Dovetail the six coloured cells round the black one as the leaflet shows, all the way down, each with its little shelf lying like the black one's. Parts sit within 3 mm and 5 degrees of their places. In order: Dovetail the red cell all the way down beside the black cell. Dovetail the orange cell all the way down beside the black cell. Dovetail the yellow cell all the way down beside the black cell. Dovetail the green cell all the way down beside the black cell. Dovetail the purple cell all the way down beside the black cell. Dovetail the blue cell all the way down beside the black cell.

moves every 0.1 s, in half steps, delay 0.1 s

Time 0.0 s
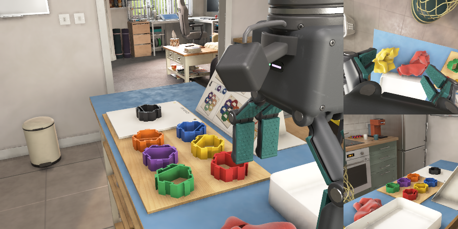C522 R527541308501600500470500595112e439408278

hold
B500500503
B500500511
B500500523
R499500504 B500500534
B500500545
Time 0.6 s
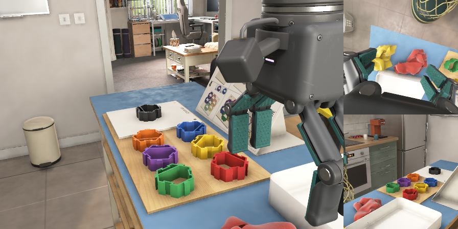C522 R528541317501600501466500594112e440408281

R499500504 B500500554
B500500563
B500500569
R500498503 B500500574
B500500577
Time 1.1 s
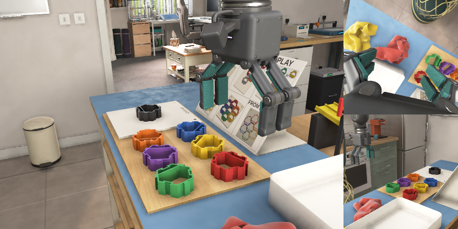C522 R524541358501600500446500584112e447408302

B500500579
R498500501 B500500580
B500500578
B500500573
B500500569
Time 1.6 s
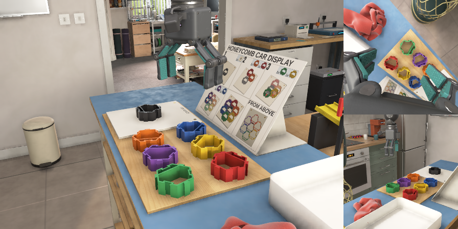C522 R506541410501600500424500565112e448408333

B500500562
B500500554
R499500498 B500500544
R501498496 B500500534
R501498496 B500500523
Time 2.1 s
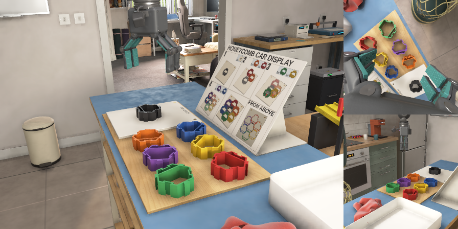C522 R485542441501600500412500548112e443408356

B500500511
R502500498 B505500499
B518500487
B532499475
R505506505 B544499465
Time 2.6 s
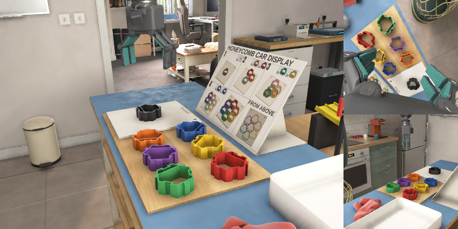C522 R486540445501600501412500547112e444408361

B552498461
R502500499 B554498458
B551498461
B544499467
B531499477
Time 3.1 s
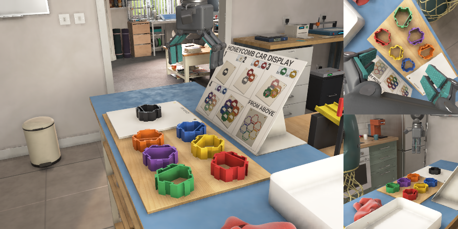C522 R517542446500600501420500559112e462408369

B516500488
R492494497
hold
hold
hold
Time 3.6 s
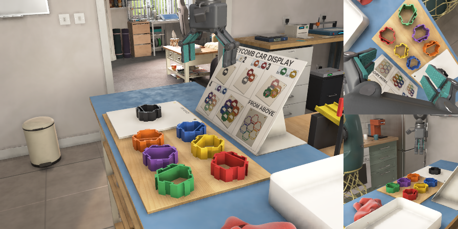C522 R523541446501600501421500562112e468408371

hold
hold
hold
hold
hold
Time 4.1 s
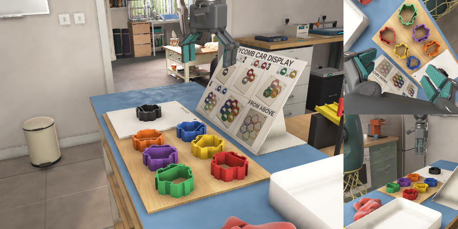C522 R523541446501600501421500562112e468408371

R501516493500520500489
R500534485500542500470
R500546480500560500500
R502548480499572498473
R501550478499580498500
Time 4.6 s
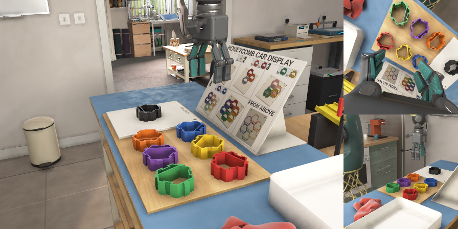C522 R524549443500600501447500585079e465409377

R502548480500584500471
R500546480500584500500
R502544480498584501472
R502542480497584499500
R500542480499584498500
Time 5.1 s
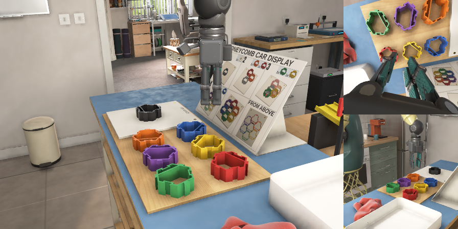C522 R525562437500600500523500597022e457414394

R500542480499584498500
R503542481500586500500
R503544481500586500500
R503544481499586498500
R500546480499584498500
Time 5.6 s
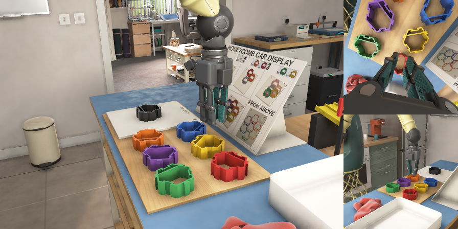C522 R525574432500600500586500551023e452422409

R500548478500582500500e510532535
R501548478500580500500e524526520
R503548477499574498500e520528522
R502542480499558498500e513530527
R500534485500542500500e509526522
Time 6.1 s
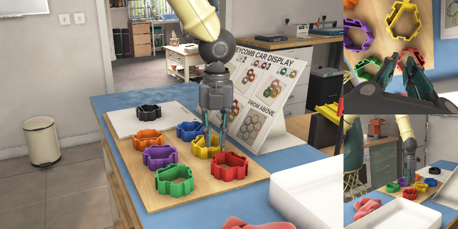C522 R526587426500600500598500481023e455431419

R500518494500522500500e505516513
R501506497
hold
hold
R498500501
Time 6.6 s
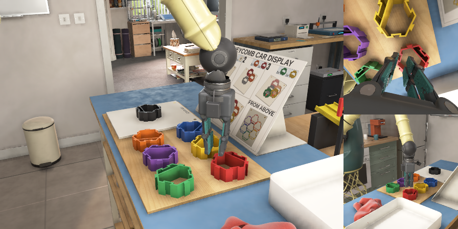C522 R526590425500600500594500467023e456435422

hold
R497506503
R495518509
R494526511
R496524506500498500500
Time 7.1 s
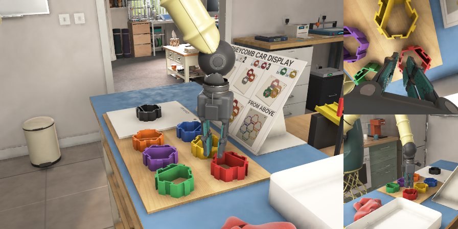C522 R525593426500600500594500467023e457436423

R498524501
R499530498
R500530500
R500524500
R500514500
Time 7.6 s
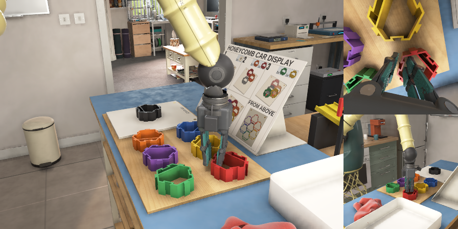C522 R525600427500600500595500468023e462440424

R497506499
hold
R500500500
R500498500500500500477
hold
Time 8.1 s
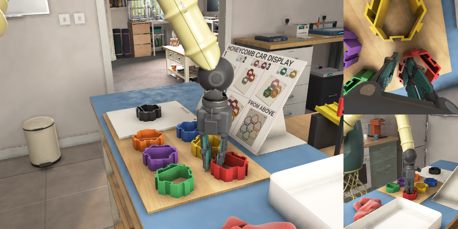C522 R525602426500600500595500468023e464441424

hold
R500500500
hold
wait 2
R498476501
R497448503500498500500
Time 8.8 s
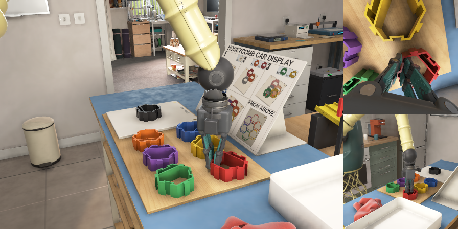C522 R525602426500600500595500468008e464441424

R495428519500488500500e455456480
R490424539500474500500e458452472
R485442567500454500500e461468484
R479466589500436500500e483480485
R474486604500424500500e509490485
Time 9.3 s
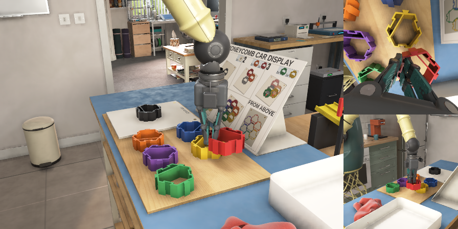C522 R523586435500600500599500487008e453431420

R475494606501416502500e518498490
R477498605501412502500e518508501
R476500603503410501500
R475500601503408501500
R476500597503408501500
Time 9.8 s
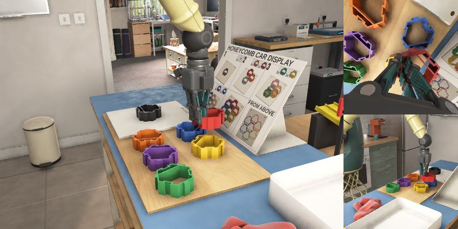C522 R517584463500600499579501561008e456432420

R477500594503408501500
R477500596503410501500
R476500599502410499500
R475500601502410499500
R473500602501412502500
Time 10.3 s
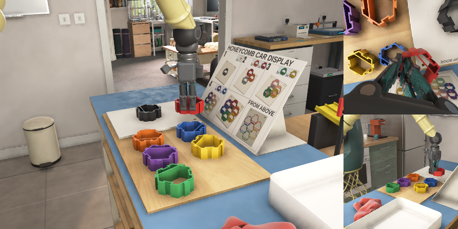C522 R510583489500600499505501600008e463438422

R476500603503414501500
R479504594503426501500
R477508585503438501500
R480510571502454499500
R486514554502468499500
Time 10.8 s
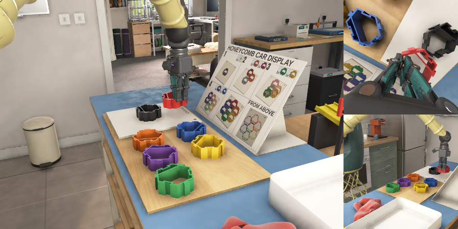C522 R504584515500600500437500578004e470450429

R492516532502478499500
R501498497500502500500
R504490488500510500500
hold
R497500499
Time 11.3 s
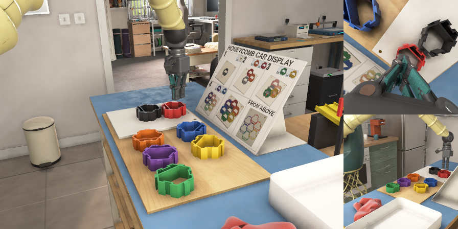C522 R503585521501600500428501569000e471455431

hold
R500500500500500500520
R499490498
R500478500
R500472500
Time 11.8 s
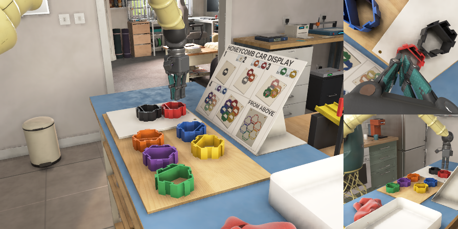C522 R503585521501600500428501569017e471454431

R498472501500500500540
R498480501500500500540
R500490500500500500540
R500498500500500500533
hold
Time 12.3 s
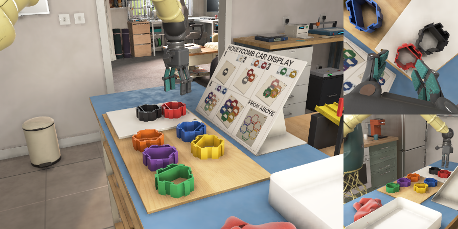C522 R503579521501600500428501569072e470451429

hold
hold
hold
R508528492500496500460
R515550485500492500460
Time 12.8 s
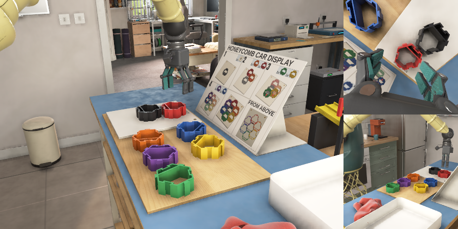C522 R503579521501600500428500569089e470451429

R512542488501494502460
R505514496501498502460
R499498498500500500476
hold
hold
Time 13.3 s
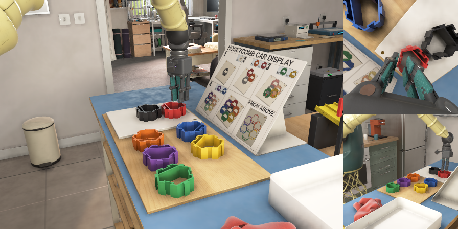C522 R505586519500600500425500566022e474455430

hold
hold
hold
hold
R498516501
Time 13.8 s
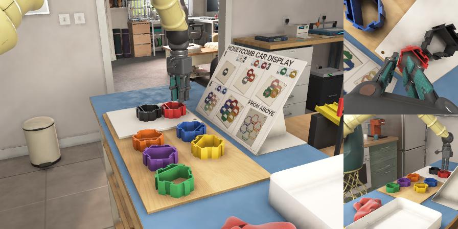C522 R505586519500600500425500566022e473455430

R498534501
R500546500
R501548502
R500538500
R500524500
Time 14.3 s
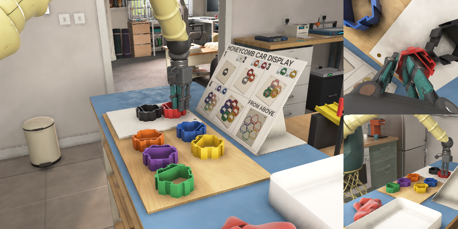C522 R505596519500600500425500566022e474460433

R499512498
hold
hold
R498498501500500500478
hold
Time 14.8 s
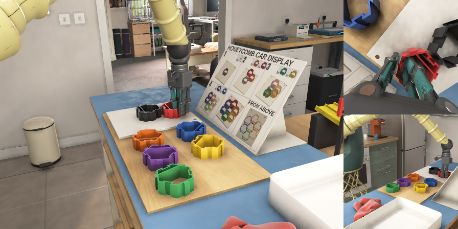C522 R505599519500600500425500566022e475462434

hold
hold
hold
hold
R500472500
R499448503
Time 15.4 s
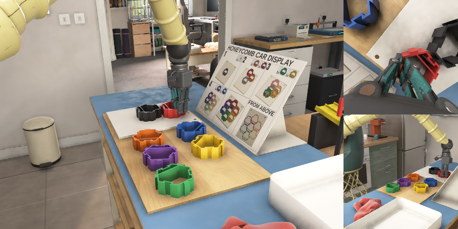C522 R505598519500600500425500566008e475462434

R493444509500498500500
R487462516500496500500
R487480521500496500500
R489496515500496500500
R492500508
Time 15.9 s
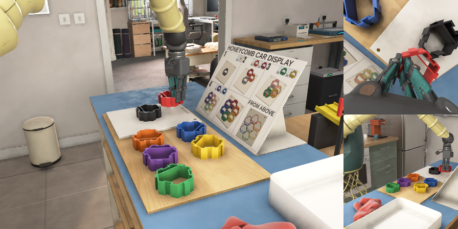C522 R503588523500600500424500565008e472457432

hold
hold
hold
R499500498
R500502496500498500500
R500504496500496500500
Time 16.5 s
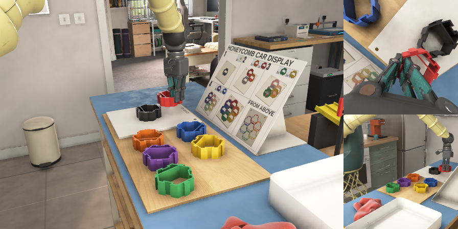C522 R502588523500600500423500564008e472457433

R499506498
R500506500
R500506500
R499504498
R497506499
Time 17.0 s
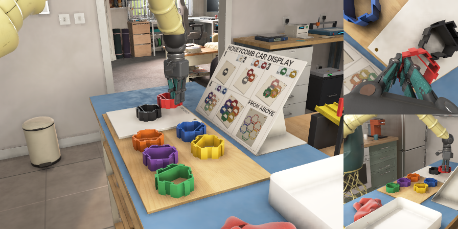C522 R502590523500600500422500563008e472458433

R497508499
R497510499
R500510500
R500510500
R500510500
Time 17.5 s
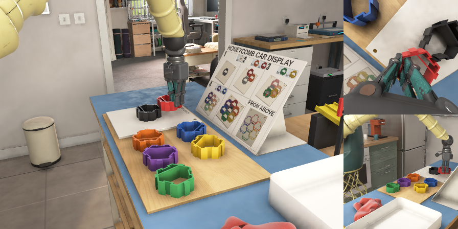C522 R502592522500600500422500563008e472459434

R500510500
R500510500
R499510498
R499512498
R500512500
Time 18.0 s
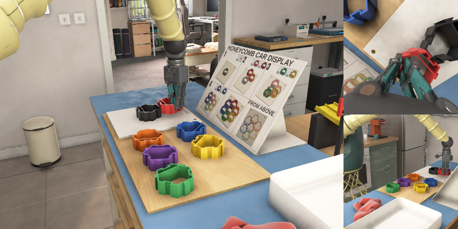C522 R502595522500600500422500563008e473461435

R500510500
R500510500
R500508500
R500508500
R500506500
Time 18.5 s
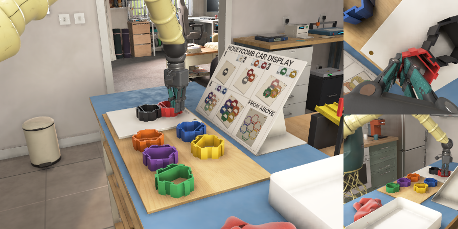C522 R502598522500600500422500563008e473463436

hold
hold
R500504500500500500515
R500504500500500500513
hold
hold
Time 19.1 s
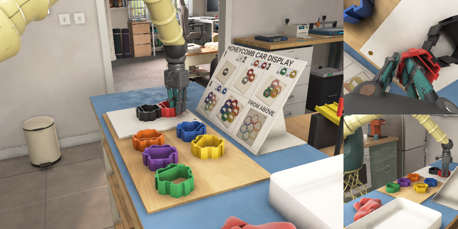C522 R502599522500600500422500563021e473464436

R497484499
R497460499
R495440487500504500500e494454474
R487432464500512500505e487434464
R479442435500522500507e478422457
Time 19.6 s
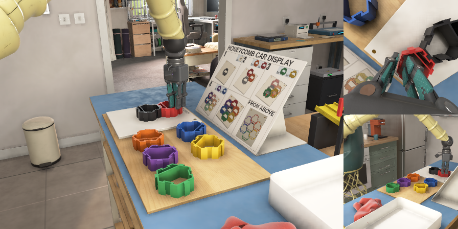C522 R502592522500600500423500564021e472458433

R470464413500530500500e469422457
R465484400498534501505e463430459
R464494394498538501500e460436462
R464498394498540501500e459442465
R464500394498540501500e460448467
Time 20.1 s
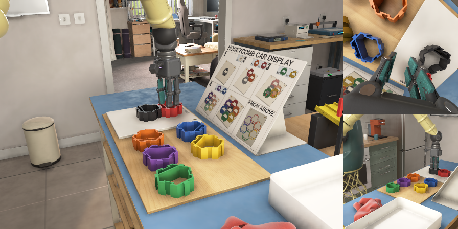C522 R494584499500600501443500582033e464438422

R465500395498540501500e461452469
R465500395498540501500e463456468
R465504400498536501505e469462472
R467512405498530501500e475472478
R474520422497524499500e485486489
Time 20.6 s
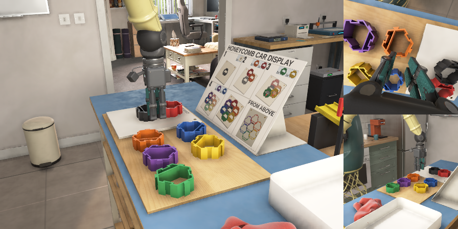C522 R484584471500600501476499597037e454425413

R483528449497516499497e494500502
R491524473498508501500e501508508
R496514491
hold
hold
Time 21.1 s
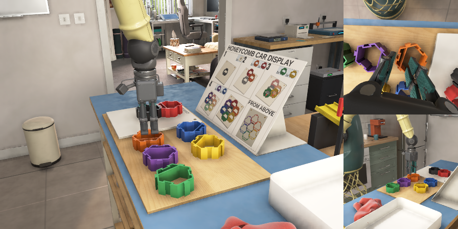C522 R480589459500600500489500599035e452424412

R500498500
hold
hold
hold
R499518498500502500500
R498536496
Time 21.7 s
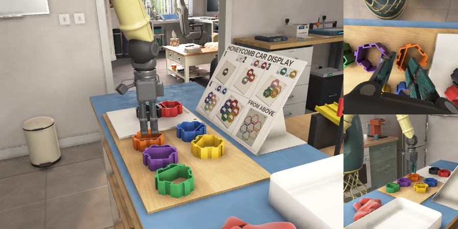C522 R480590458500600500489500599035e452424412

R498548496
R499546498
R499536498
R499524498
R500512500
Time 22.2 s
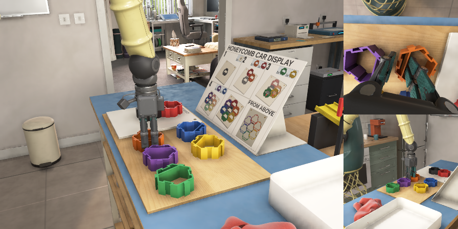C522 R480601458500600500490500599035e456431419

hold
hold
R498498501500500500465
hold
R500500500
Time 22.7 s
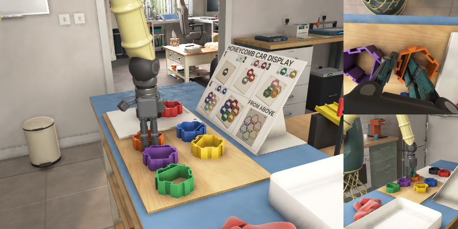C522 R480602458500600500490500599023e457433420

hold
hold
hold
R500474500
R500446504500502500500
R500426520500516500500
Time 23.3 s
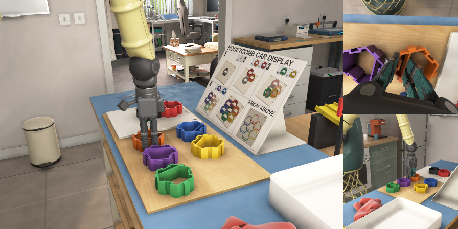C522 R480600458500600500490500599020e456431419

R502424540500534500500
R507442573500558500500e442490511
R508466596500576500500e463514531
R508488601498584501500e491530536
R509498594500584500500e511534532
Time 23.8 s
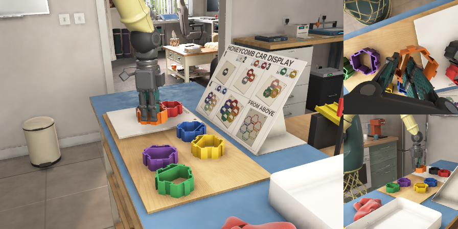C522 R481584472500600500530500595020e444426418

R507502590502580499500e517534530
R506504591501578497500e516538532
R505510580501564497500e511538532
R506512565502548499500e510534528
R503514544502534499500e513528521
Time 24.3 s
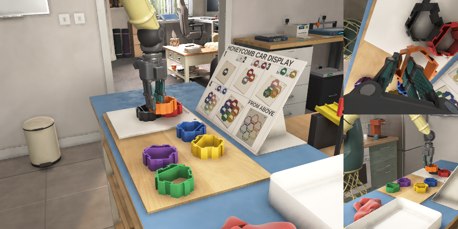C522 R483584496500600499585501552020e446436427

R504516524502520499500e514520514
R503512512502510499500e509512507
R499506503e505504502
hold
hold
